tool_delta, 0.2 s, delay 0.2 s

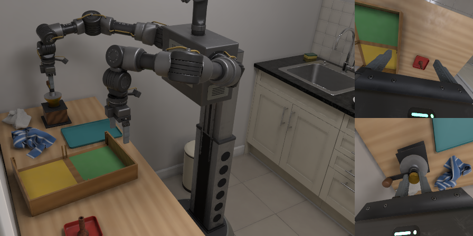R -635 792 1723, 0 100 0, 43 0 -91, 26. L -182 683 1099, 0 100 0, 52 0 -85, 110. Base. Camera 1010, 2 49 87, 100 -5 0

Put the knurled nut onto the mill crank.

R498502501500500578474 L499500500 B500500500
